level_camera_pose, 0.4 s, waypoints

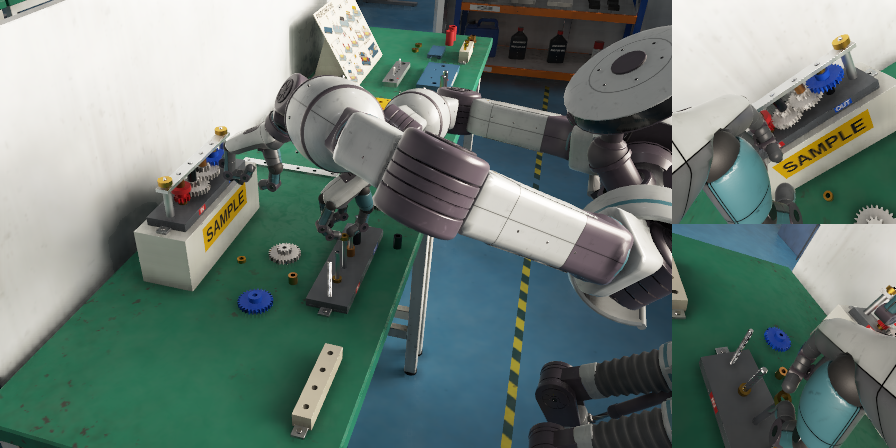R 15 777 1143, -5 100 -2, -92 -5 -39, 4, tips 24 40 133, 27 73 136, 9 56 78. L -176 672 1170, -7 100 2, 95 7 -31, 16, tips 25 -32 134, 25 -84 135, 8 -55 93. Base. Camera 877, 0 55 84, 100 0 0
R504694536495600498408495461004t500500500i500500500m500500500 L456668543493600502595507469016t500500500i500500500m500500500 B500500500

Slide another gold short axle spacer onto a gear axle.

R504696536495600499408495461000t502516492i503484490 L456668542493600502595507469016
